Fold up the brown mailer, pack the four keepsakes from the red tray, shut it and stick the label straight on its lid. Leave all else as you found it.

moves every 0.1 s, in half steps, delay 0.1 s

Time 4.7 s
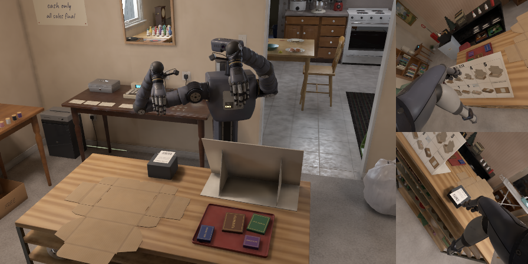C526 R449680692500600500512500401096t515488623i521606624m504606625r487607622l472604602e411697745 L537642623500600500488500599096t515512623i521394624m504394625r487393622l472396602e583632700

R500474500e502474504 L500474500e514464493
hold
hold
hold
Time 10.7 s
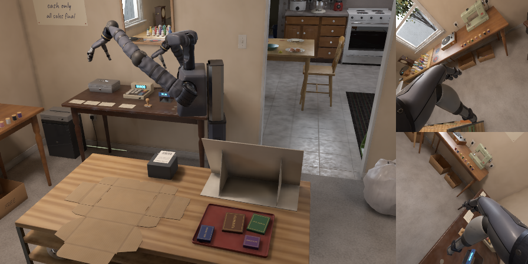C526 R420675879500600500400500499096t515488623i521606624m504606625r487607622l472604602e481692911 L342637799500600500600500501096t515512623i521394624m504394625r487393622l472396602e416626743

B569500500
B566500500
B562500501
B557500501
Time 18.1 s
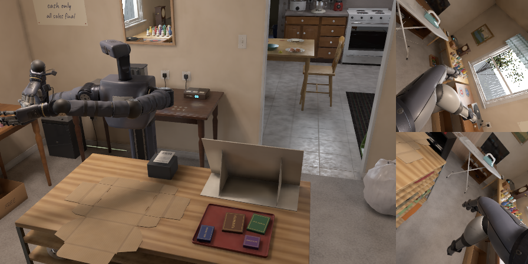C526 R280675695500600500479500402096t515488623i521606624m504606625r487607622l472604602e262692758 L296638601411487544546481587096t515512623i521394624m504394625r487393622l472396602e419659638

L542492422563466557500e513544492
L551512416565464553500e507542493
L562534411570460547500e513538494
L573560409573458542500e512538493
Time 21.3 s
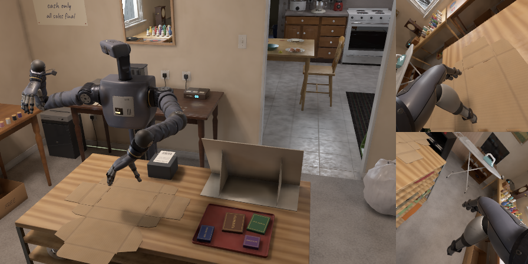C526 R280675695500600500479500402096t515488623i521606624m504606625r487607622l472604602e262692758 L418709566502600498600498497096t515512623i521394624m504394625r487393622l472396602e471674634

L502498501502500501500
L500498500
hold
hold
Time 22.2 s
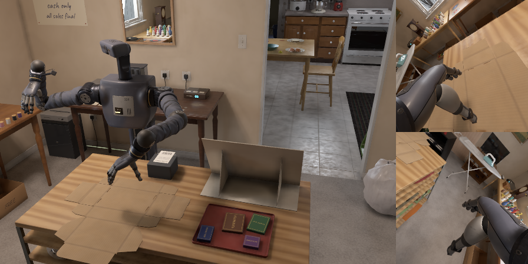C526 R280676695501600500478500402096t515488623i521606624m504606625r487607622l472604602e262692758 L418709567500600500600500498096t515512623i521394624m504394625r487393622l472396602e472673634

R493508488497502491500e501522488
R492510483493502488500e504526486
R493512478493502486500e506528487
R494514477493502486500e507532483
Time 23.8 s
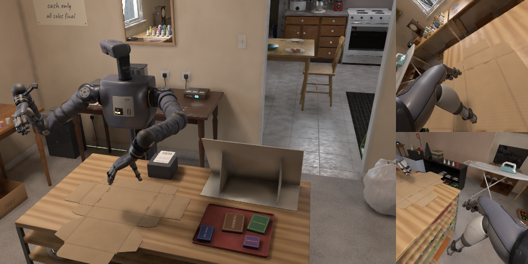C526 R293685651550585485488490401096t515488623i521606624m504606625r487607622l472604602e272717722 L418709567500600500600500498096t515512623i521394624m504394625r487393622l472396602e472673634

R605512414515492481500e537500412
R617512422520494484500e542496412
R627510428522494488500e544488412
R636506437521494494500e545480415
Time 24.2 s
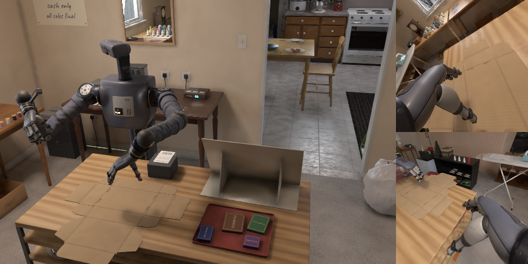C526 R316687634560580499495503400096t515488623i521606624m504606625r487607622l472604602e279717702 L418709567500600500600500498096t515512623i521394624m504394625r487393622l472396602e472673634

R641504447519494501500e548472417
R641502457518496505500e550464421
R641502465516498508500e553458425
R638506474513500513500e554454430
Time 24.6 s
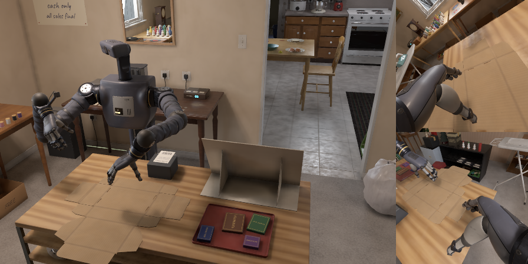C526 R346688623559580514499518402096t515488623i521606624m504606625r487607622l472604602e289710684 L418709566500600500600500498096t515512623i521394624m504394625r487393622l472396602e471673634

R634510483509500518500e555450436
R626512491506502521500e556446441
R618514497502504523500e553444449
R607518499501506524500e554440455
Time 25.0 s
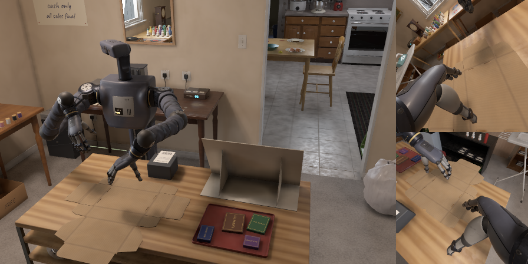C526 R373690619547586519496524403096t515488623i521606624m504606625r487607622l472604602e301699670 L418709566500600500600500498096t515512623i521394624m504394625r487393622l472396602e471673634

R595520501497508527500e553438461
R583524502492508526500e553444468
R570524503489508527500e551446474
R559524501488510526500e548446479
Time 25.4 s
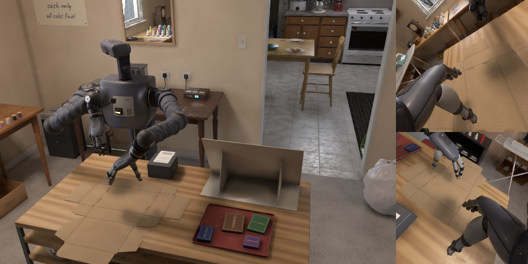C526 R392695619530594514486519403096t515488623i521606624m504606625r487607622l472604602e313686661 L418709567500600500600500498096t515512623i521394624m504394625r487393622l472396602e471673634

R549524499484510523500e544448484
R538522497483508522500e545450487
R529520496484508521500e538454489
R522518496485508519500e538456494
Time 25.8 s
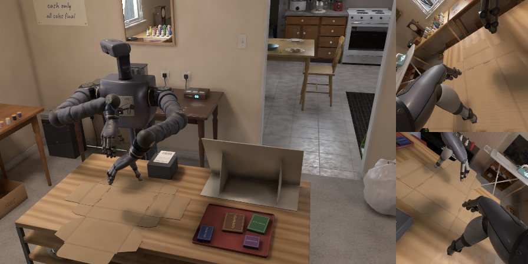C526 R402701618513599502478505403096t515488623i521606624m504606625r487607622l472604602e323675657 L418709567500600500600500498096t515512623i521394624m504394625r487393622l472396602e472673634

R516512494484508516500e534460496
R513512494486506514500e533470498
R510508492485504512500e524470499
R506508494488504511500e522478500
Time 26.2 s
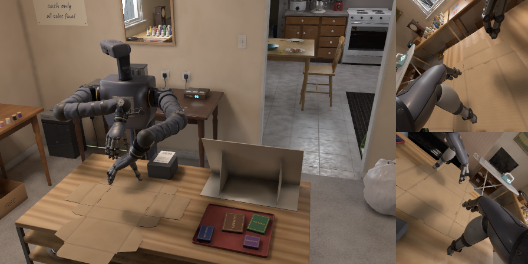C526 R405704616501600491473491404096t515488623i521606624m504606625r487607622l472604602e330667656 L418709567500600500600500498096t515512623i521394624m504394625r487393622l472396602e471673634

R503504495490504508500e514486500
R502504497494502506500
R499502497495500504500
hold
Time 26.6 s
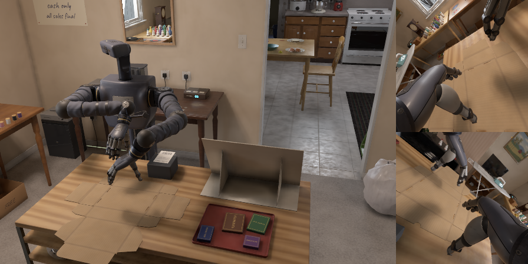C526 R405704615495599484471483406096t515488623i521606624m504606625r487607622l472604602e334663656 L418709567500600500600500498096t515512623i521394624m504394625r487393622l472396602e471673634

hold
R500498500
Rm500497500
Ri498500500m500480498r500487501l500497502
Ri496500500m500453483r500460494l502476507
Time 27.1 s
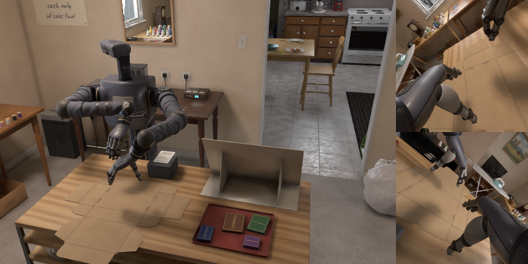C526 R405704615495598483472483406096t515488623i521606624m504603625r487606622l472604602e334663656 L418709567500600500600500498096t515512623i521394624m504394625r487393622l472396602e471673634

Ri495500500m502446459r502440468l506444494
Rm503464455r503452451l507441464
Ri498500500m502487470r502479456l504466454
Rr501496477l501494469
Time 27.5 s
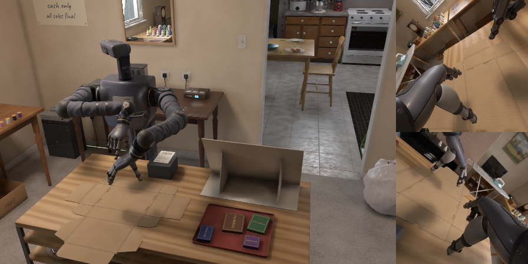C526 R405704615495598483472483406071t515488623i516604624m506545581r490541581l479539582e334663656 L418709567500600500600500498096t515512623i521394624m504394625r487393622l472396602e471673634

Rm500499496l500501488
R500502500t500501500i500498500m500500499r500500497l501500495 Lt500499500i500501500m500502500r500502500l500501501
R507528497504500498500t500510501i500490501e506508499 L500526500t500490501i500510501m500510500r500510500l500507504
R514564493509502497500t500514501i500487501l500500499 L500564500500498500500t500488501i500513501m500512500r500512500l500508504
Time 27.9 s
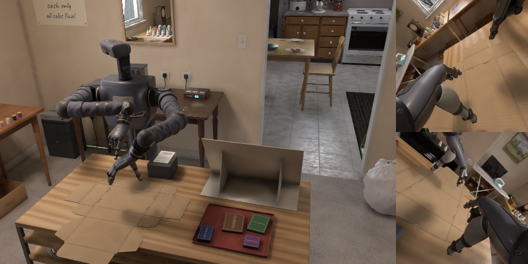C526 R405705615495599484472483406069t515489623i515603624m506544574r490540566l479539560e334663656 L418709567500600500600500498096t515511623i521396625m504395625r488395622l472397603e471673634

R518588491515502496500t500513499i500485494 L499588497t500486501i500513501m500512500r500512500l501508504
R520596492521500494500t500511493i500486487 L501590496t500489500i500510500m500512500r500511500l501508503
R517596492519500493500t501513485i501488484 L499562497t500493500i500503500m500502500r500506500
R516592491515500496500t500510485i501490489e518552502 L497526501t500499500m500501500r500501500l500505502
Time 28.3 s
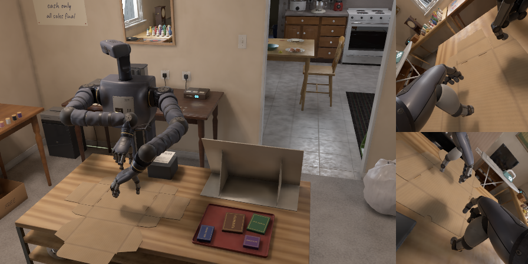C526 R409724613498600496471496405040t516508620i516582615m506544575r490540566l478539560e337673655 L418727566500600500600500499067t515494624i521413626m504412625r488411622l473408608e472681634

R512564493509500497500t500511490i500497496e513528502 Lt500495500i500502500m500502500r500502500
R504526498t500504496i500497499e504510501 Lt500484499i500509500m500506500e501494498
Rt500503498i500497500 Lt500499500i500502500m500503500l500501500
Rt500500499i500499499 Li500499500
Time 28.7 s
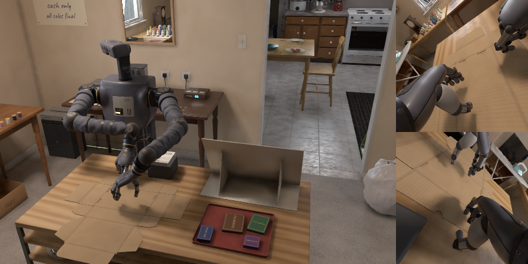C526 R411735612500600502470502404025t516519607i516575608m506544575r490540566l478539560e340680655 L418728566500600500600500499053t515484624i521417626m504415625r488413622l473411609e472682634

R500500500t501504499i501496499m500500498r500500499l501500499
Rt500501500i500499500m500500499r500501500
Rt500499500i503494503
Rt500498500i503494502m500500501
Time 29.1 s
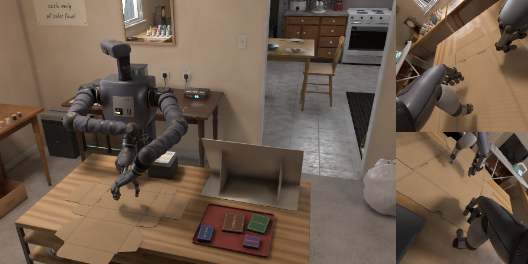C526 R411735612501600502470502404022t516521606i517572607m506544573r490540566l479539559e340680655 L418728566500600500600500499061t515491624i521415626m504414625r488414622l473412609e472682634

Ri503490496
Ri503490495
Ri502490494
Ri501491494
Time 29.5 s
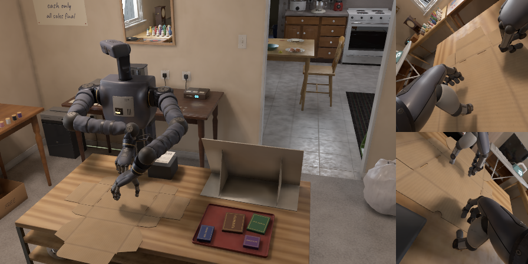C526 R411735612501600502470502404017t516519606i522560605m506544574r490541566l479539559e340680655 L418728566500600500600500499062t515491624i521415626m504414625r488414622l473412609e472682634

Ri500492493
Ri499492493
Ri499493492
Ri499494492
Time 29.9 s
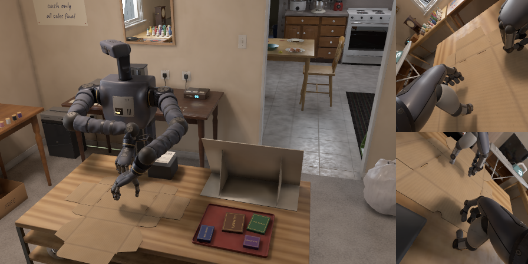C526 R411735612501600502470502404011t516519606i521548596m506544574r490541566l479539559e340680655 L418728566500600500600500499062t515491624i521415626m504414625r488414622l473412609e472682634

Ri499494492
Ri499495492
Ri500496492
R499508502i500496491 L502506501
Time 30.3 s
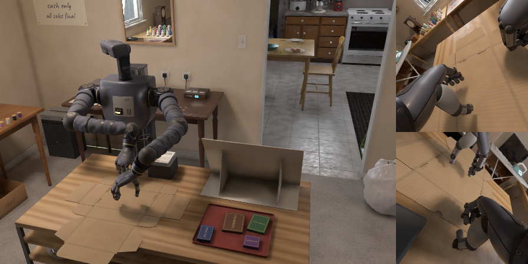C526 R411735612501600502470502404008t516519606i520541585m506544574r490541566l479539559e340680655 L418728566500600500600500499062t515491624i521415626m504414625r488414622l473412609e472682634

R497534505500498500500i500497491e497544505 L501530503
R494550506i500497491 L499548504
R494536501i500498492 L501548503
Ri500500494 L502540501
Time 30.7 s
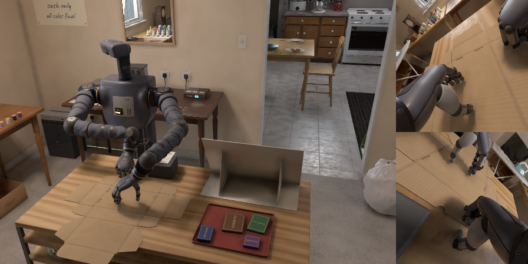C526 R411742613501600502471502404006t516519606i520537573m506544574r490541566l479539559e339686656 L418735567500600500600500499062t515491624i521415626m504414625r488414622l473412609e472685635

Ri500502496 L502542501
R499504497i500502497 L503556499
Ri500502497 L506558499i500498500
Ri500503497 L506558499504502498500
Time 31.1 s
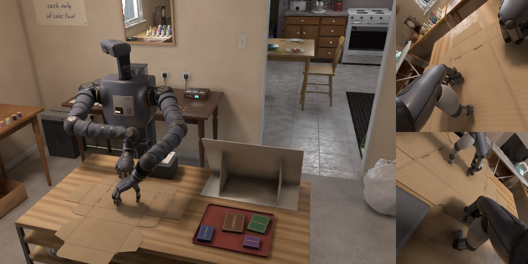C526 R410741614501600501471501404007t516519606i520539567m506544574r490541566l479539559e339687656 L417736567499600498600501499062t514493624i521417625m504416625r488414622l473412609e471686635

hold
Ri500502498 Li501496501m500498501
Ri500501499 Lt501497501
Li501495501m500497501
R501506488
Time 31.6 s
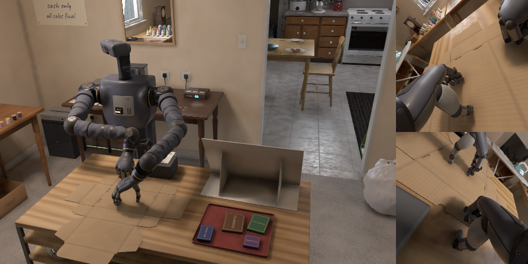C526 R410742614501600501471501404008t516519606i520542563m506544574r490541566l479539559e339687656 L417736567499600498600501499062t515494624i521417625m504416625r488414622l473412609e471687635

R501508484 Lt501496501i501494500
R501508484
Li501494500m500497501
Li501494500
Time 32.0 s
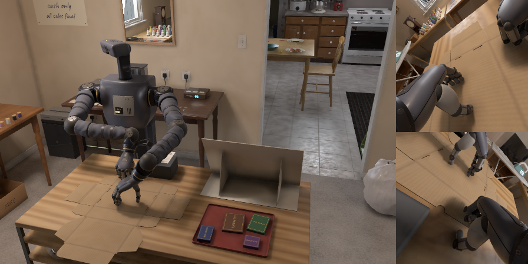C526 R411742613501600501471501404008t516519606i520542563m506544574r490541566l479539559e339687656 L417736567499600498600501499062t515493624i521416625m504415625r488414622l473412609e471687635

hold
Li501493500
R499508487
R498508482 Lm500497501
R496508478 Lt501496501
R496506473 Li501492500
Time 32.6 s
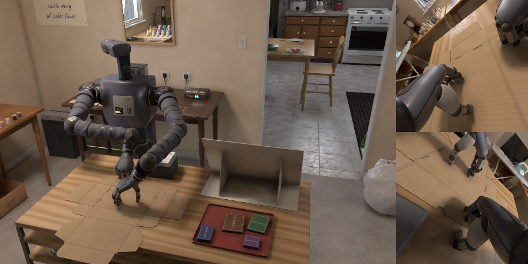C526 R410742612501600501471501404008t516519606i520542563m506544574r490541566l479539559e339687656 L418736567500600498600500499062t515492625i521416625m504415625r488414622l473412609e471686635

R494506472
R495506475 Lt501496500m499497501
R496504478
R499498483 Li501492500
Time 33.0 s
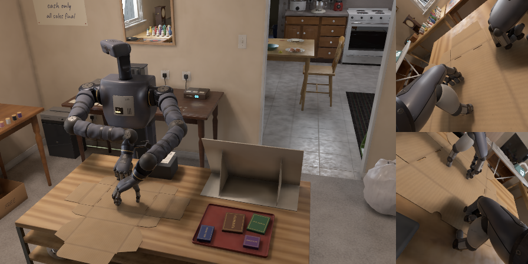C526 R409742609500600501471501404008t516519606i520542563m506544574r490541566l479539559e339687656 L418736567500600498600500499062t515492625i521415625m504414625r488414622l473412609e471686635

R499492487500500500500 Lt501497500
R501490488494500501500
R499488490489500502500
R501488491487500506500
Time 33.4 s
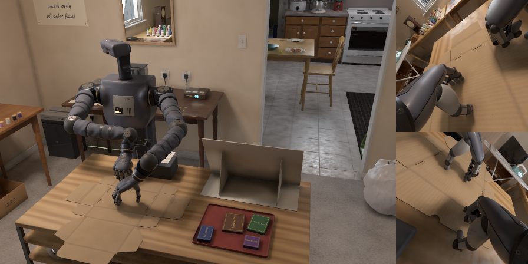C526 R409739608500600498471498404009t516519606i520542563m506544574r490541566l479539559e339686656 L418736567499600498600501499062t515492624i521415625m504414625r488414622l473412609e471687635

R499490490484500506500e503500499 Li502492500
R501490488485500504500e502510501 Lm499498501
R499490487488500504500e499508502
R497490486488500504500 Li502492499
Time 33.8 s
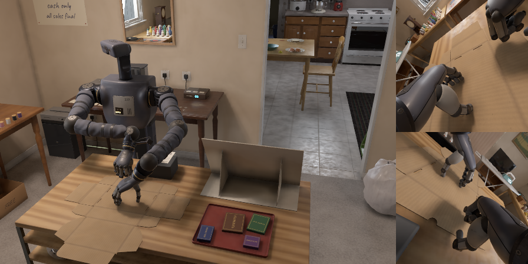C526 R409735607496599486472486405009t516519606i520542563m506544574r490541566l479539559e339686656 L418736567499600498600501499062t515492624i521415625m504414625r488414622l473412609e471687635

R497488486488500504500 Lt501497501
R498486482488500504500
R497486479489500505500e502506501 Li500499500
R497486476493500503500e499512502 Li499501501m500496502
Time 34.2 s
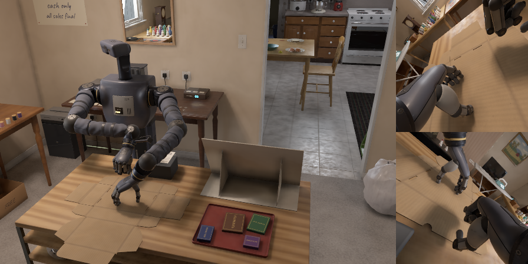C526 R408731605493597476472476407009t516519606i520542563m506544574r490541566l479539559e339685656 L417736567500600498600500499067t515494624i523408625m504416624r488414622l473412609e471687635

R497490476496500502500e497504501 Li499500501
R499496480 Lt501494500i498505500m500499501
Lt501490500i498508500m500501500
Lt501485499i498511500m501502500
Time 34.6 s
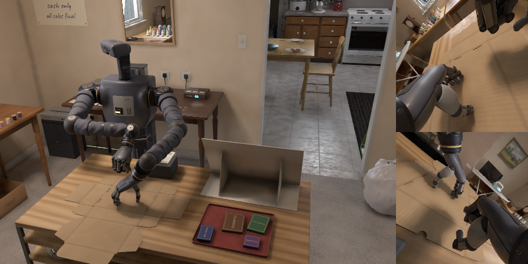C526 R408728603492596473473472408009t516519606i520542563m506544574r490541566l479539559e339686656 L417736567500600498600500499067t514494624i522408625m503416624r488414622l473412609e471687635

Lt501486500i499510501
Lt501487500i499509501m501501501
Lt501489501i499508501m500500501
R499508490 Lt501490501
R501510491
R502510489
Lt501488500
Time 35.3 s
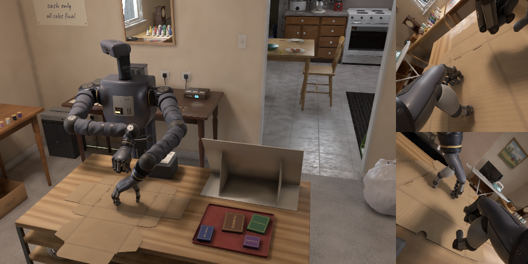C526 R408728603492596473473472408009t516519606i520542563m506544574r490541566l479539559e339686656 L417736567500600499600500499067t514494624i522409625m504417624r488414622l473412609e471687635

Li499508500
hold
R498498482497500501500
R493488467492500502500 Lt501489501
R488488456491500503500 Lt501490501i499507501
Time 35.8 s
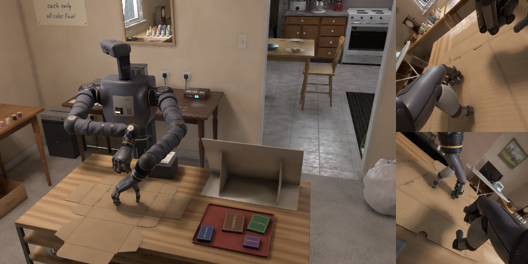C526 R408728602492596472473471408009t516519606i520542563m506544574r490541566l479539559e340686656 L417736567500600499600500499066t514495624i522409625m504417624r488414622l473412609e471687635

R485492454493500503500
R481500453499500502500
R474508452503500499500 Lt501489500
R468520447508500498500 Lt501487500i499508501m500500501
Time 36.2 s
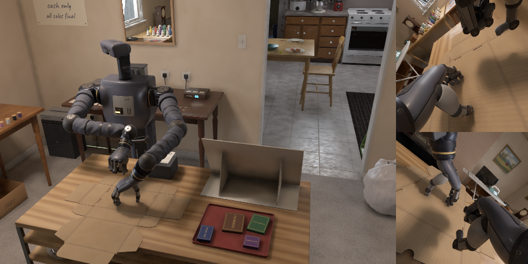C526 R404724594490594467473466410009t516519606i520542563m506544574r490541566l479539559e338684656 L417736567500600499600500499066t514494624i522409625m504417625r488414622l473412609e471687635

R464530442512500496500
R466538446515500496500 Li499509500
R470542451516500494500e496504499
R481544461516500494500e499506502
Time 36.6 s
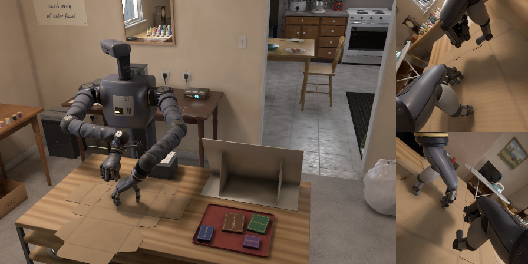C526 R397729585492596474473473408009t516519606i520542563m506544574r490541566l479539559e335686656 L417736567500600499600500499066t514494624i522409625m504417625r488414622l473412609e471687635

R488544468512500496500
R495544475511500498500 Lt501489500i500506500
R497538479511500498500 Lt501490500
R500526486
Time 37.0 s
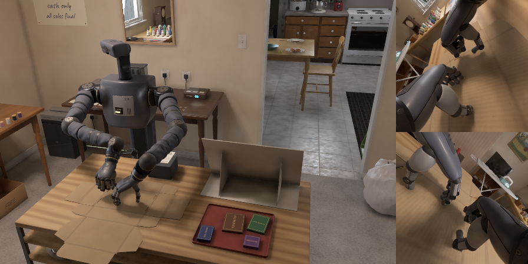C526 R394737580495599484472483406009t516519606i520542563m506544574r490541566l479539559e336688657 L417736567500600498600500499066t514494624i521410625m504417625r488414622l473412609e471687635

Lt501491501i500505501m500499501
R502490497497500501500 Lt501492501i499504501
R504464508492500502500 Lt501493501
R503450524491500503500 Lt501492500
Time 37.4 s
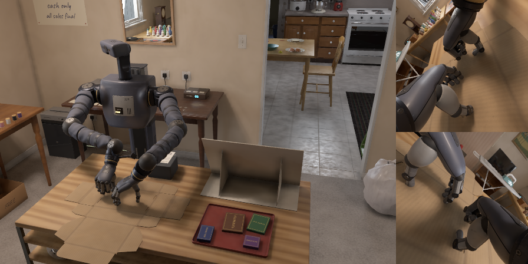C526 R394738580496599485472485405009t516519606i520542563m506544574r490541566l479539559e336689657 L417736567500600498600500499066t514494624i521410625m504417625r488414622l473412609e471687635

R503454538493500503500e473474497 Lt501490500i500506500
R507466548e478476497
R510478550
R507486540504500501500 Lt501491501i500505501
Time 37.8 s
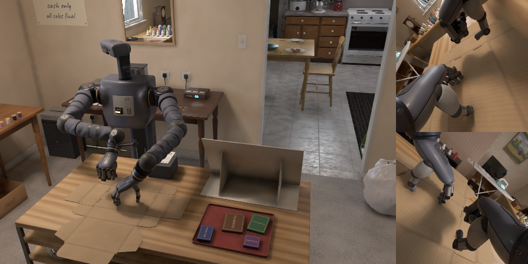C526 R394727589495598479472479406009t516519606i520542563m506544574r490541566l479539559e331684656 L417736567500600499600500499066t514494624i521410625m504417625r488414622l473412609e471687635

R502486526 Lt501492501
R497478515507500500500 Li500504501
R492466512508500498500 Lt501492500
R495472504 Lt501490500i499506500
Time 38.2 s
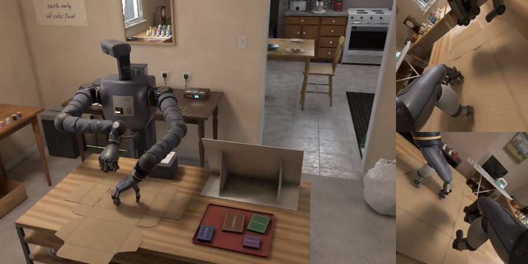C526 R395721598495598481472480406009t516519606i520542563m506544574r490541566l479539559e328682656 L417736567500600499600500499065t514494624i521410625m504417625r488414622l473412609e471687635

R498492496
hold
Lt501491500i500505500
R502508489 Lt501492501
R522528503508500498500e516500498 Lt501493501i500504501
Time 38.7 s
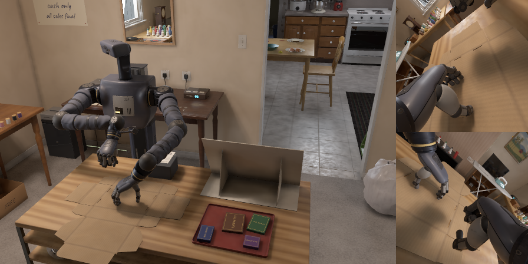C526 R394717600495598483472482406009t516519606i520542563m506544574r490541566l479539559e326680656 L417736567500600499600500499066t514494624i521410625m504417625r488414622l473412609e471687635

R548556522517500497500e537500496 Lt501494501m500498501
R564574533521500494500e548514496
R565578536521502494500e549528499 Lt501492500m500499500
R552572530518502495500 Lt501491500i500505500
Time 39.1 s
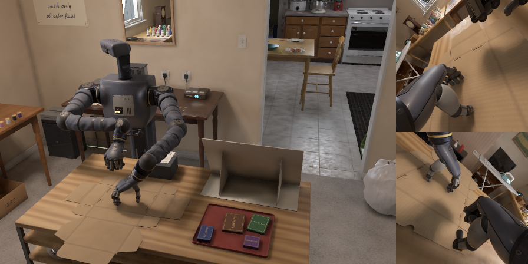C526 R402726606498600492472491404009t516519606i520542563m506544574r490541566l479539559e333681656 L417736567499600498600501499066t514494624i521410625m504417625r488414622l473412609e471686635

R538564518514500497500 Lt501490500i499506500
R519554503
R507548493e507534507 Lt501492501i500505501
R501534488503500499500 Lt501494501m500499501
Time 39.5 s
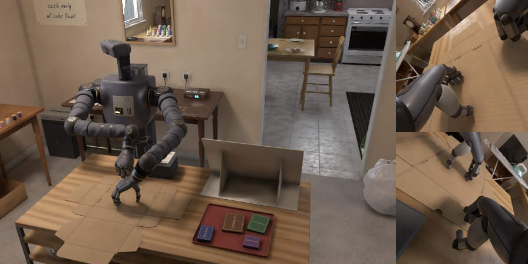C526 R411738612500600501471501404009t516519606i520542563m506544574r490541566l479539559e340688656 L417736567500600499600500499066t514494624i521410625m504416624r488414622l473412609e471687635

R500520486 Li500504501
hold
Lt501492500i500505500
Lt501491500i500506500m500500501
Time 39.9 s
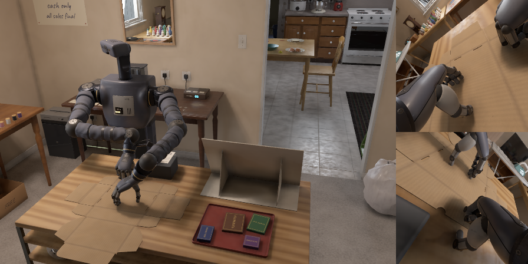C526 R411742612500600502471502404008t516519606i520542563m506544574r490541566l479539559e340691657 L417736567499600498600501499066t514494624i521410625m504417625r488414622l473412609e471687635

hold
R499512487500500500500 Lt501493501i500505501m500499501
R498512484 Lt501494501i500504501
R497512479
R494512472 Li500504500
R492512468 Lt501492500i500505500
